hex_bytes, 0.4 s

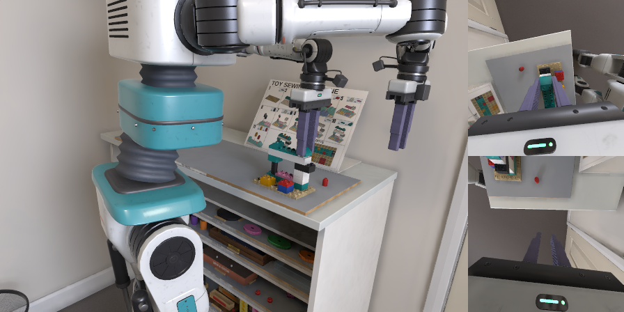R 438 227 872, -1 100 0, 77 1 64, 26. L 208 263 911, 0 100 0, -70 0 -71, 31. Base. Camera 395, 1 30 95, 100 -5 0

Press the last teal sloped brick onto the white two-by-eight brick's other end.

800800800800800800CB17F57F281E800800800FF6800800800
